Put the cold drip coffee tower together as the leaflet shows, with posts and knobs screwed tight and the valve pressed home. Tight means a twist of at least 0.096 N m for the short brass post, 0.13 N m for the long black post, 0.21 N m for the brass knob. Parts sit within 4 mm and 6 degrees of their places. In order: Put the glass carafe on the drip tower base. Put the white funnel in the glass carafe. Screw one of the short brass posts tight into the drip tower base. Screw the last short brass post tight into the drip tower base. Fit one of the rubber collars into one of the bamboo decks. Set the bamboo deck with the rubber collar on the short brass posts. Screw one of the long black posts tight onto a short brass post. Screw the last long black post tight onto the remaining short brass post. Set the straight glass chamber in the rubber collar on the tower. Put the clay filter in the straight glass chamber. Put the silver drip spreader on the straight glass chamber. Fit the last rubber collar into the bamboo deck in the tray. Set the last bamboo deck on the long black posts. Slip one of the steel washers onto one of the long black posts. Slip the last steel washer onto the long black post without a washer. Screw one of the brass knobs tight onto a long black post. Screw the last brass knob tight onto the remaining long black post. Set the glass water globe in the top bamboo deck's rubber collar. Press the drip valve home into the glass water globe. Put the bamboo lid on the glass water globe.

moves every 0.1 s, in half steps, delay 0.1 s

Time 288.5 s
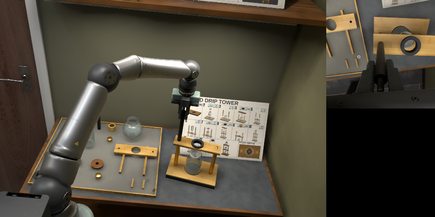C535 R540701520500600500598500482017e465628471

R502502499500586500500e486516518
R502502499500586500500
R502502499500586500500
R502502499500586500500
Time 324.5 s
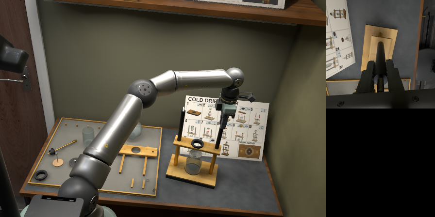C535 R581700510500600500501500400017e496645477

R500500500502594499500e496512509
R500500500502594499500
R501500502502594499500
R500500500502594499500e496512509
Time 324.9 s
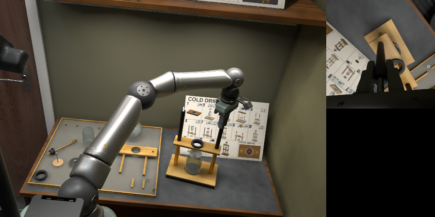C535 R581700510500600500428500431017e496648479

R500500500502594499500
R501500502502594499500
R501500502502594499500
R501500502502594499500e498514509
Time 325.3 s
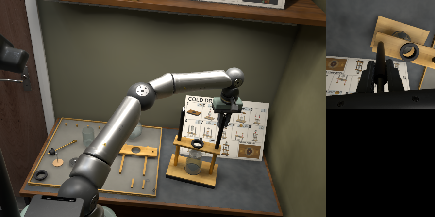C535 R581700510500600500400500495017e496650481

R500500500502590499500
R500500500502574499500
R500500500502554499500
R501500502500528500500
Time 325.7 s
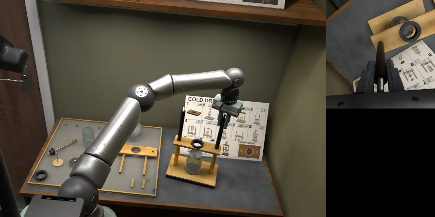C535 R581700510500600500415500552017e495652482

R501500502500508500500
hold
R500500500502500499500
hold
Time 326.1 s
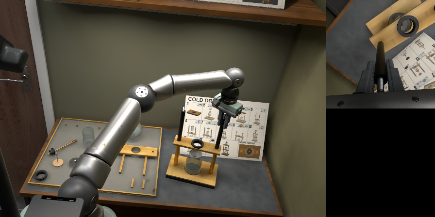C535 R581700510500600500426500567017e496653482

hold
R501500502500500500517
hold
R500500500502500499500
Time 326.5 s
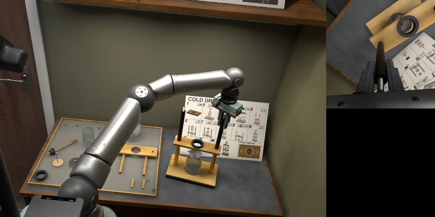C535 R581700510500600500426500567017e496653482

hold
R500500500500496500500
R500500500500478500500
R500500500500456500500e498500501
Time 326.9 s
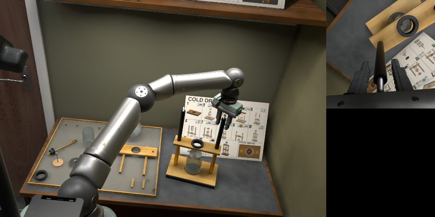C535 R581700510501600501425500566034e496653482

R500500500500432500500
R500502500500410500500
R499498498499402498500e498488494
R500498500499400498500
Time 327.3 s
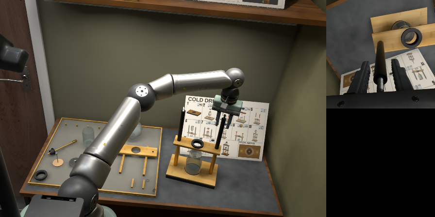C535 R581700510500600501403500522034e496651481

R501500502500400500500
R500500500500400500500e503488495
R499500498500400500500
R498500501498398501500
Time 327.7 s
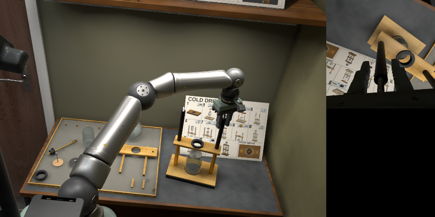C535 R581700510500600501410501457034e496648480

R502500499500400500500
R501500502500400500500e500490494
R500500500499400498500
R500500500499400498500
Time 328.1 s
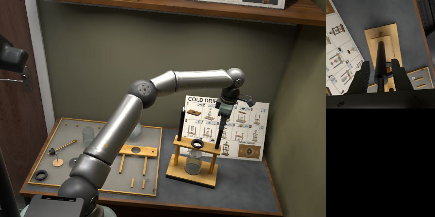C535 R581700510500600501474501403034e496645478

R499500498500400500500e503490489
R500500500500400500500
R500500500498400501500
R500498500499400498500
